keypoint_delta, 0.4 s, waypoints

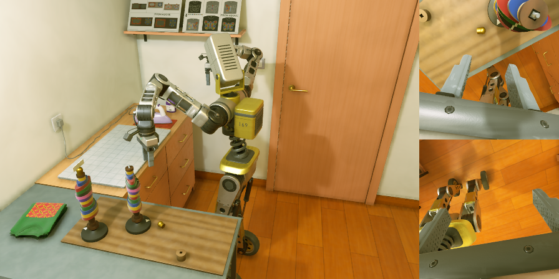R 5 638 1975, 0 100 0, 41 0 91, 110. L -261 699 1136, -4 100 -3, -52 0 85, 47. Base. Camera 1894, -1 47 88, 100 2 0

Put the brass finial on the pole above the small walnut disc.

R500500500 L511573488484500483540501550
